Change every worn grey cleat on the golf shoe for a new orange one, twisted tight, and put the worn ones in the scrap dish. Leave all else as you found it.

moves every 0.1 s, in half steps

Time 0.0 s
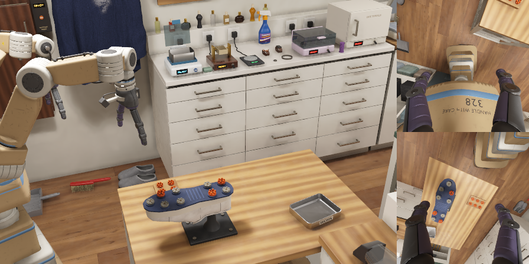C530 R441666549500600500440500580126t500426646i500574647e384612529 L361677613500600500560500420126t500575646i500426647e305616626

R496498500 L496498500
B501502499
B505508495
B511516490
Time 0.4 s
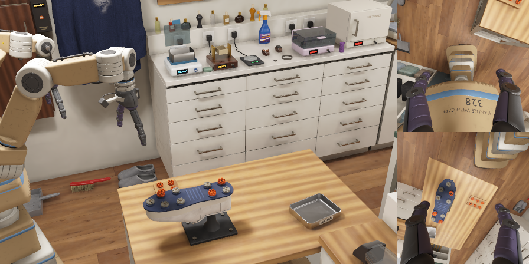C530 R440667550500600500441500581126t500426646i500574647e383612530 L362677614500600501559501419126t500575646i500426647e306616628

B517524485
B522531481
B526538477
B530543473
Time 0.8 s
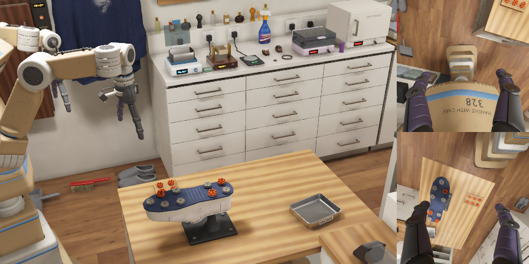C530 R438667559500600500446500584126t500426646i500574647e380612542 L364677629500600501554501416126t500575646i500426647e308616644

B534548469
B536551468
B538554467
B539555466
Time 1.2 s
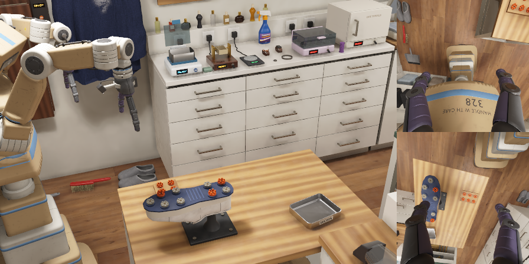C530 R435666574500600500454500589126t500426646i500574647e376612561 L368677650500600500546500411126t500575646i500426647e315616670

R496496501 B539555466
B539556465
B538553467
B535549469
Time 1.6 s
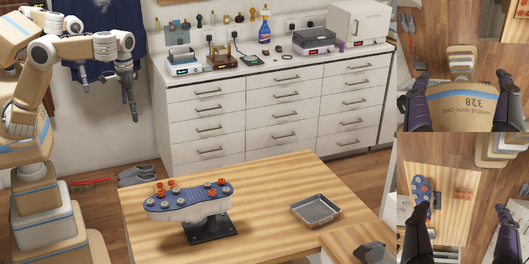C530 R434666589500600500464500593126t500426646i500574647e374612582 L375677672500600500536500407126t500575646i500426647e324617696

B531545472
B527539476
B523533480
B518525485
